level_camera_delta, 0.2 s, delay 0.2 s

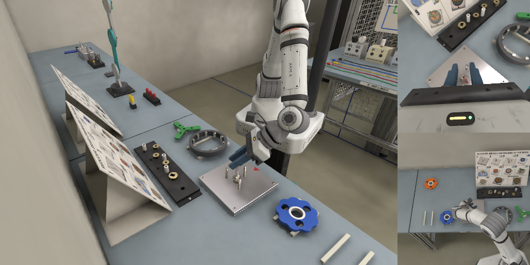R 87 518 586, -70 71 8, 11 0 99, 26. Camera 619, -3 56 82, 100 4 0

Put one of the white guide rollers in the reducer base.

R415486553500494500500
